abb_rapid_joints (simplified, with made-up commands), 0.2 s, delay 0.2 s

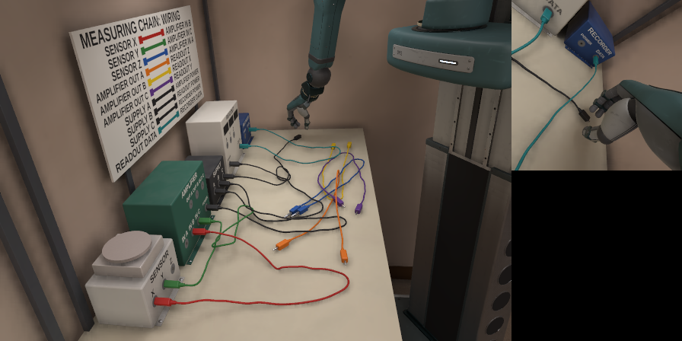R joints 84 74 90 -25 -26, 119 -584 71, -25 -12 -96, 44 -90 0, 28, tips 15 25 125, 24 68 125, 6 68 126. Torso joints 849. Base. Camera 711 651 567, -28 -86 -44, -93 35 -9
MoveAbsJ [84.2,74.4,90.5,-24.7,-25.6], v10, fine, tool0;
g_MoveTo 28.1;
Set_thumb [15.0,25.1,124.5];
Set_index [23.8,68.1,125.3];
Set_middle [6.5,68.3,125.6];
Set_torso [848.5];
Set_base [0.0,0.0,0.0];

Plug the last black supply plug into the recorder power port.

MoveAbsJ [85.3,79.8,80.5,-19.9,-26.6], v200, fine, tool0;
g_MoveTo 17.7;
Set_thumb [15.3,33.9,122.1];
Set_index [23.8,64.6,124.1];
Set_middle [6.5,62.8,124.1];
Set_base [0.1,0.0,0.0];
